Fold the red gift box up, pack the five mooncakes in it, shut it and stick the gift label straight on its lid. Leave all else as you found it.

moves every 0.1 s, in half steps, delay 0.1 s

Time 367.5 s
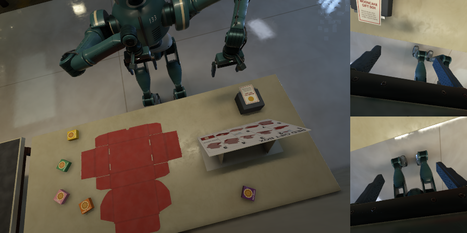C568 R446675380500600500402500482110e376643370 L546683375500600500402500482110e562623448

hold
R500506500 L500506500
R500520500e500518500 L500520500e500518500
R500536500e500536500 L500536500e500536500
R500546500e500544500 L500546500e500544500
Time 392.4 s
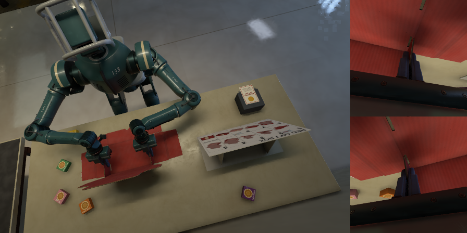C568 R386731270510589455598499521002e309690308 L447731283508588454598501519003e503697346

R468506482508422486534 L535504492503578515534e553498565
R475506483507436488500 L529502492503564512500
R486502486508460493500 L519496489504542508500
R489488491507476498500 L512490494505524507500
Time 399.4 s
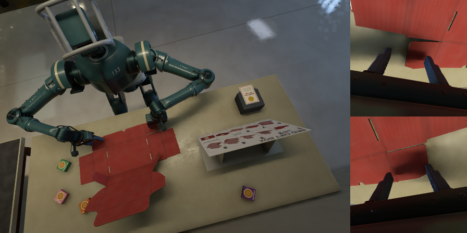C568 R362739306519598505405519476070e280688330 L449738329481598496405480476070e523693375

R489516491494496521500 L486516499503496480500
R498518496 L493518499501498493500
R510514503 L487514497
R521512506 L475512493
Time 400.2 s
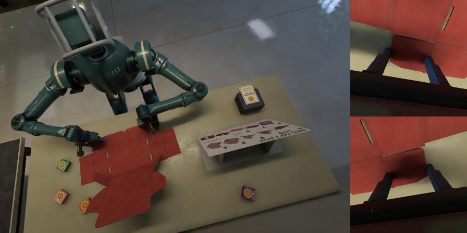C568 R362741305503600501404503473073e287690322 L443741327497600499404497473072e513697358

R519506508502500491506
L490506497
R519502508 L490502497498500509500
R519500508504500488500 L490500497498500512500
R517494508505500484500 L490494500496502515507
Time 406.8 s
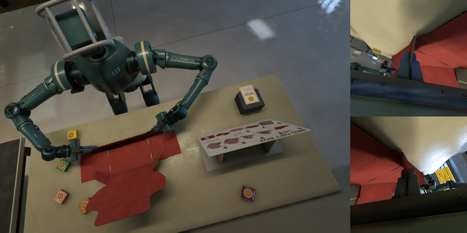C568 R367732296576561522498469595002e274688338 L447732318425562477550531419003e528691394

R508492486567560525500 L500492484570440515500
R513490480569564529500 L499492476575436511500
R511494480557552525500 L500494474562448509500
R507498482539538518500 L501498480542464505500
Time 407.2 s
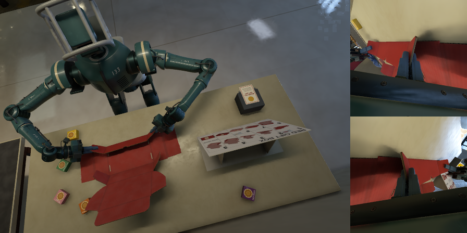C568 R369731294571567522539437567003e276686334 L446730315428567480569563464004e527691389

R506502487526524513500 L501500486527476501500
R505502491515516507500 L503500490517484501500
R501500496504508501500 L504500495503492502500
R497500500492500494500 L503500502490502503500
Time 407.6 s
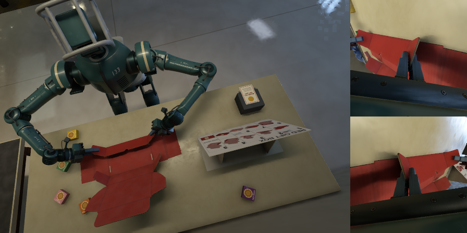C568 R370731292568570524553432550004e279686330 L446730312431570484572568486005e526692384

R492500507483490486500 L503500510480510502500
R488500511474480482500 L502502517469518501500
R483504515453464475500 L504506524448536497500
R481506518435448469500 L509508527429554492500
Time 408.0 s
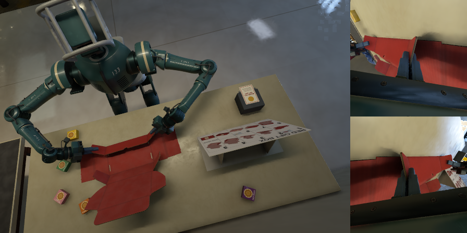C568 R369731293573565522537436567002e277687333 L446730314427565479568563463003e527692388

R479510517430442472500 L509510525426558487500
R485510509434444481500e493500512 L507510513433554485500e503492518
R489508504439448487500 L507510508441550481500
R493508499442450490500 L506508502446550478500
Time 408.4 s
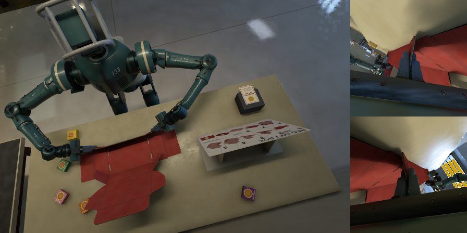C568 R367732296578559522492475596003e273688339 L447732318423559476545525414003e528691395

R495504493451450497500 L507504498459550478500
R500502487463448504500 L506502492472552478500
R503502480473440512500 L505500484483558476500
R509500476479434517500 L503498477491566475500
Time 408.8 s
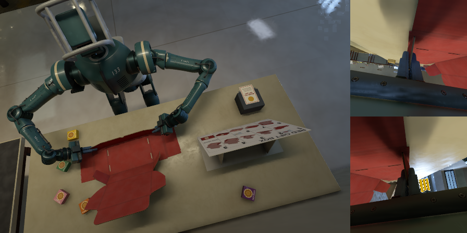C568 R367732295570564532455506589002e276690335 L447732317424564489510494401003e527693391

R514500476481430521500e581492414 L500498472494572475500
R519500477481426521500 L493500474494574475500
R523498480481422518500 L487502474494576475500
R526500487482424516500 L484504475494576475500e431484391
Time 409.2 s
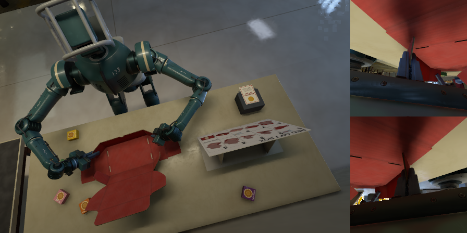C568 R370732290537577552413508549002e294690317 L446732311440576524454491412003e518698366

R531500494483424515500 L480504477492578478500e423474398
R535502497483418512500e598454458 L476506476491580480500e421462409
R539506503484416510500e594430465 L471508479489582481500e421440419
R536508506484422508500e583426479 L471510485490578484500e427428437
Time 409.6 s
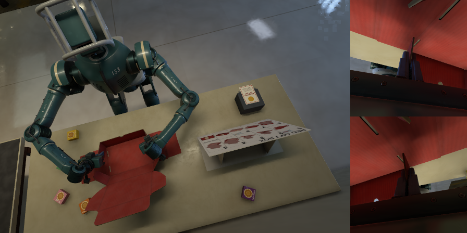C568 R377731288495584553401502488002e317684305 L441731306474584547410497456003e501692343

R529508508488436503500e560454489 L475512490490564490500e439432454
R521508506490456500500e531480496 L485510493492544494500e462450475
R512508502494486495500 L497510498493516499500e494472495
R501506498496512492500 L507508501493490502500
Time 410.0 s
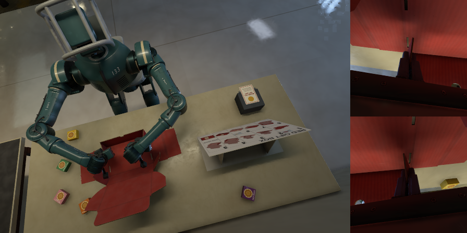C568 R382732290471587540414495448002e331673302 L436731304502587549400504497003e487678332

R490504497496538489500 L516506505492464504500
R478504498497558488500 L524504509492442507500
R469502501498582483500 L531504519492418514500
R462500506501596480534 L533504526492404517534
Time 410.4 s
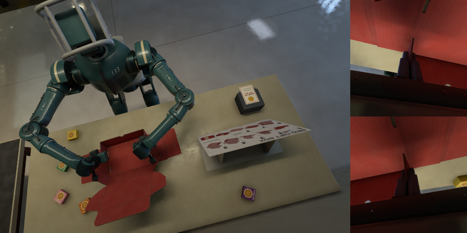C568 R377731288498589545401503489002e316674305 L441731306477589538411496455003e503678342

R468500511501576483500 L523504526492424514500
R478496508497546488500 L511498519491454508500
R486490502495524491500 L510488510492476504500
R487480494497512495515 L513478503496488502515
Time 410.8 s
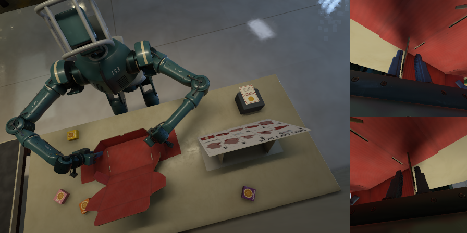C568 R372731290524589539405513528030e300676312 L445731309459589520435487425030e515680356

R485460483498506499500 L521460496499494502500
R481446472497500500535e503472500 L530448491498502499535
R469454462482478503500 L550458489487522487500
R454472455464454507500 L566476488474544474500
